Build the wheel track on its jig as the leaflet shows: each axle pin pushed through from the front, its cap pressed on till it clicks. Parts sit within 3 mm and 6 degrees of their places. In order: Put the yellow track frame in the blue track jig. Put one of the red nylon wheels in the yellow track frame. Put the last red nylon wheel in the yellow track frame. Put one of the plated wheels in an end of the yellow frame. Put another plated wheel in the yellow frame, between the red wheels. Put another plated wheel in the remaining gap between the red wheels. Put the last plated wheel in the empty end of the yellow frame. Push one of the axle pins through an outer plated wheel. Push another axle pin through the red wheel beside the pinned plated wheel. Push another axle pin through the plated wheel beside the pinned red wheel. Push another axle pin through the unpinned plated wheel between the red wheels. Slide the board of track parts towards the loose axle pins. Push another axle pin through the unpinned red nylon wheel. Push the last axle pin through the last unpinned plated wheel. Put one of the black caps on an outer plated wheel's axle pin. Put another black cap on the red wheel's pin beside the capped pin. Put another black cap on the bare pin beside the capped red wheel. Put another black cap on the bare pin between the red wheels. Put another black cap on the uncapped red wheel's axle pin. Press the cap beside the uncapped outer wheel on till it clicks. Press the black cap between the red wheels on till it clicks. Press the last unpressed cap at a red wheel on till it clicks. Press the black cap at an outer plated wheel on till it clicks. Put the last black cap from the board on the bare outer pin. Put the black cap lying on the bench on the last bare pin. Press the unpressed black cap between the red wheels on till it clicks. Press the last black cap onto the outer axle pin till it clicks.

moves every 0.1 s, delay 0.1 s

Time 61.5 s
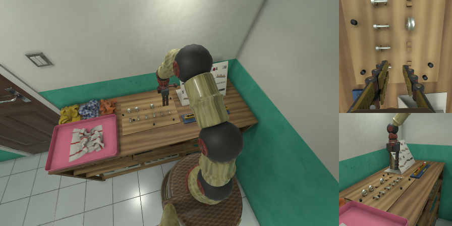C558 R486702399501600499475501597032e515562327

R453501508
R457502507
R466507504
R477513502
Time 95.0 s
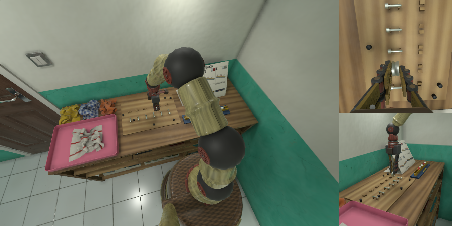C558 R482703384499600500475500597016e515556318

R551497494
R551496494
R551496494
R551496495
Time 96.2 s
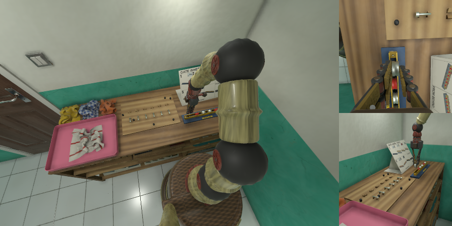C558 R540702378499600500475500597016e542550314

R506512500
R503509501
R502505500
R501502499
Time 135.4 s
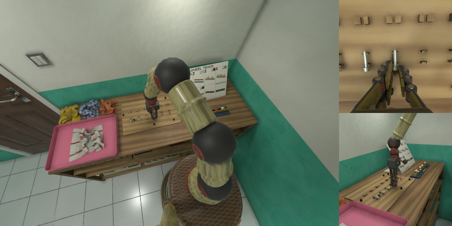C558 R471723378500600500597501526013e504569324

R502487500
R502482499
R503478498
R505476498
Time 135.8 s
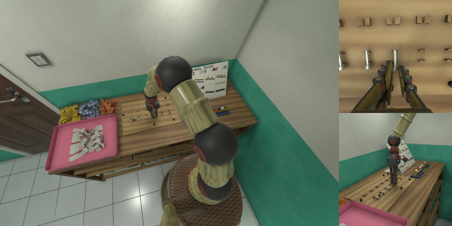C558 R471718377499600500597501525013e506564321

R515480496
R526486492
R537492489
R544496487
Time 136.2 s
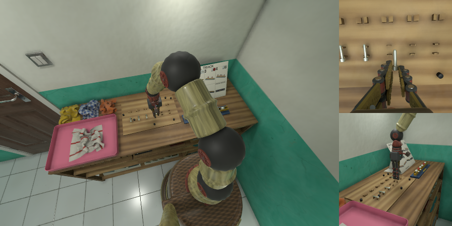C558 R479711375499600500597501526013e513558317

R546498486
R546498486500499499500
R546498487
R546498486
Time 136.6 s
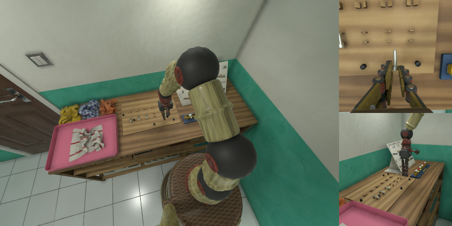C558 R498710370499600500597501526013e522554314

R545497486
R545497486
R546498486500499499500
R547498487
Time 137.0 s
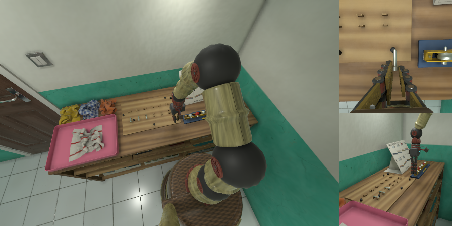C558 R517710364499600500596501526013e532551310

R546498489
R546499493
R546501497
R546502503
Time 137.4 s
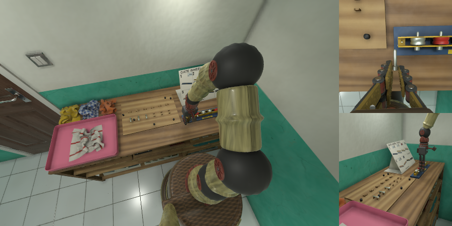C558 R537710360499600500596501527013e542549309

R545503507
R543504510
R540504510
R536504509
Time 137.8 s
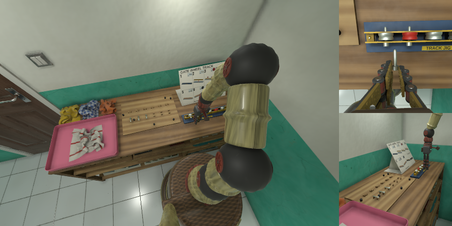C558 R556712363499600500596501527013e551552312

R531505508
R527506507
R522507506
R516508506
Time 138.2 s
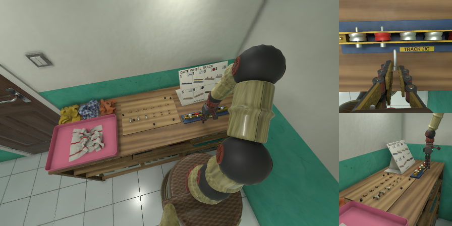C558 R569715366499600500596501527013e557555316

R511508505
R507506504
R503503503
R500501502
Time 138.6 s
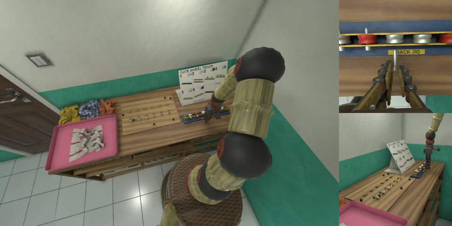C558 R573719368499600500596501527013e560558319

R499499501
hold
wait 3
R499498499
R498498499
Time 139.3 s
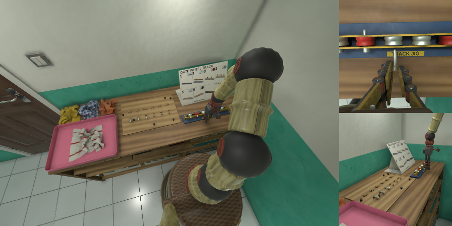C558 R573719369500600500596500527013e560559319

hold
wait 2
R499499499
R498498499500499500500
hold
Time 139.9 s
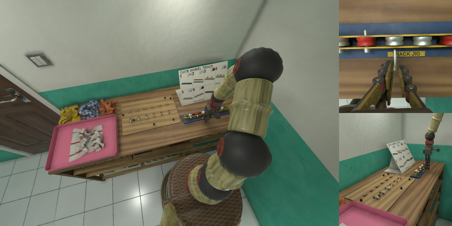C558 R572719369500600500596500528013e559559319

R498498501
hold
R499498502
R499498502
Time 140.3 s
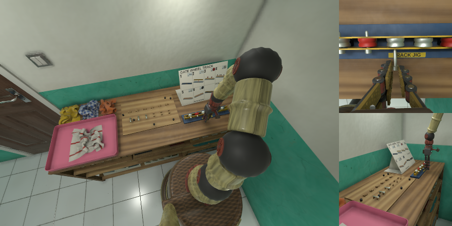C558 R572719370500600500596500528013e559559320

R499498502
R498498502
R498498503
R498498503
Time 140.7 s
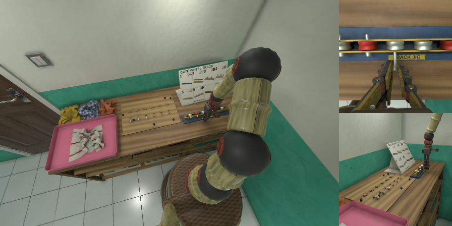C558 R572719372500600500596500528013e559559320

R498499504
R498499504
R498498503
R498498503
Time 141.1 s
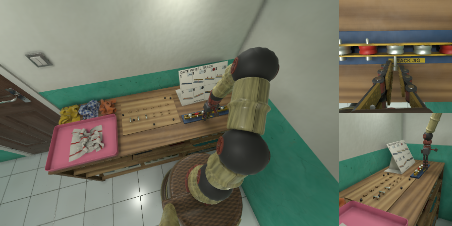C558 R571719374500600500596500528013e558560321

R498498504
R498499503
R498499501
R499498500
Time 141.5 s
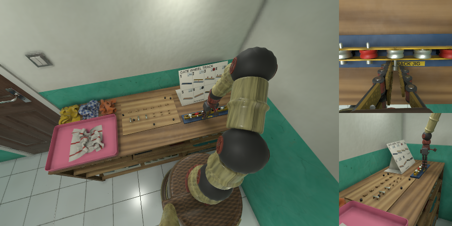C558 R571719375500600500596500528013e558560322

hold
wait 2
R499499499500500500514
R499499499500500500510
hold
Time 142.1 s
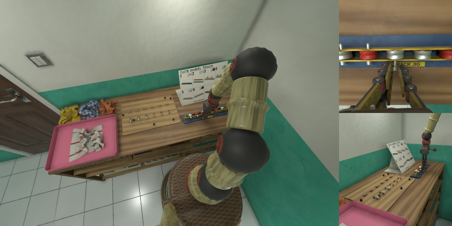C558 R571719376500600500596500528013e558560322

hold
hold
hold
R500498498
R501498495
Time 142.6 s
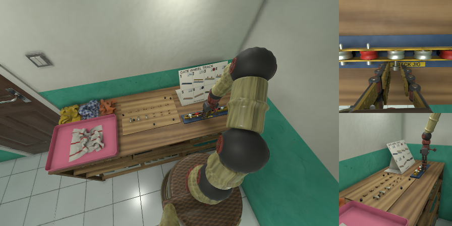C558 R571719376500600500596501528023e558560322

R501498493
R501499493
R501499494
R501499494
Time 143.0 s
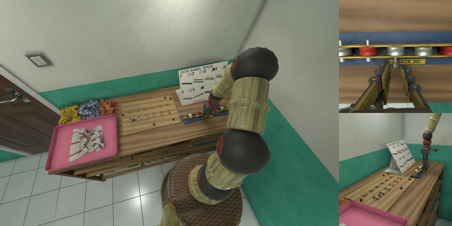C558 R571719373499600500596501528023e559560321

R501499494
R501499494
R501499494
R502500494
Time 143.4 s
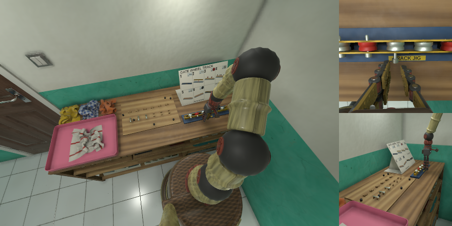C558 R572720371499600500596501528023e559559320

R502500494
R503499495
R504499497
R505499499
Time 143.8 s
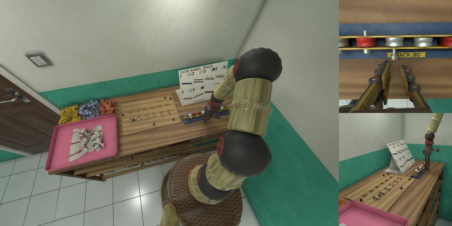C558 R573720369499600500596501528023e560559320

R505499500500501500500
R505499501500502500500
R505499501500502500500
R503498502
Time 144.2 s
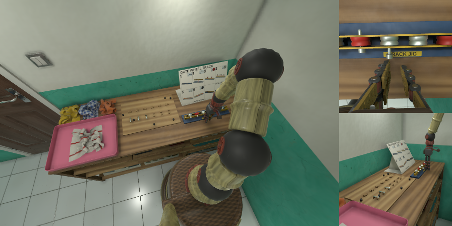C558 R576720370499600500597501526023e561560320

R501498503
R499498504
R498498504
R498498504
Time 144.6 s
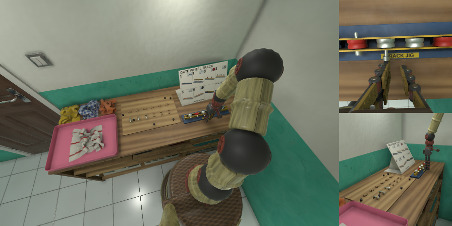C558 R576720372499600500597501526023e561560321

R498498503
R498498503
R498498502
R499499502
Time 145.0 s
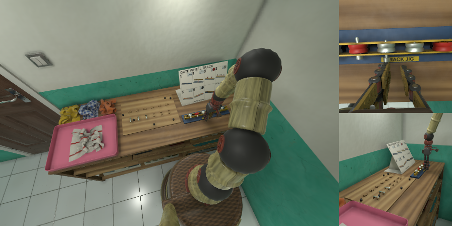C558 R576720374499600500597501526023e561561322

R499499501
R499498501
R499498502
hold
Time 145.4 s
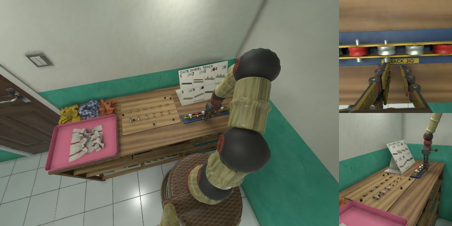C558 R575720375499600500597501526023e561561322

R499498501
hold
R499498501
hold
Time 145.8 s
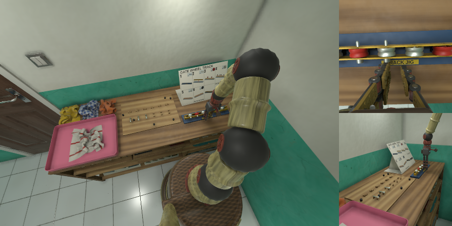C558 R575720375499600499597501526023e561561323

hold
R500496496
R500492491
R498484489
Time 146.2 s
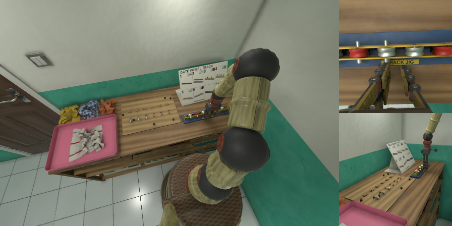C558 R575720374499600500597501526023e561560321

R493478490
R484475492
R474477493
R462485495
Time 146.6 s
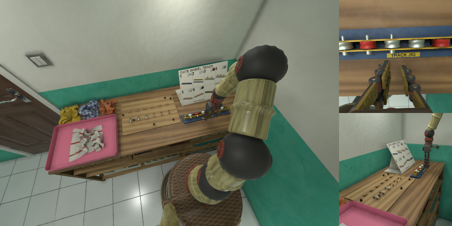C558 R570711371499600500597500526023e556553314

R453493494
R450496494
R449496493
R449497493
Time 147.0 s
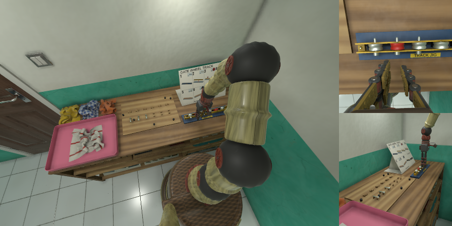C558 R551708369500600500597500526023e545550311

R449498493
R449498495
R449499497
R449500500
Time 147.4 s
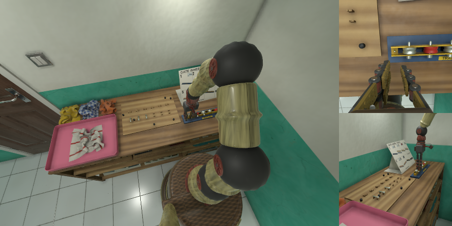C558 R529707367501600500597499526023e535550311

R450501503
R449502505
R449502506
R449501505
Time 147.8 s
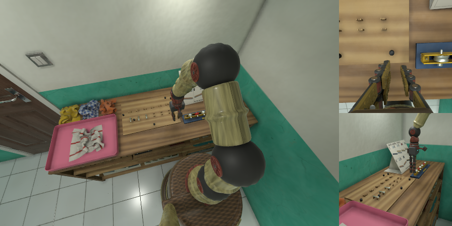C558 R507708369501600500597499526023e524553313

R450500505
R451501505
R451502505
R451502504
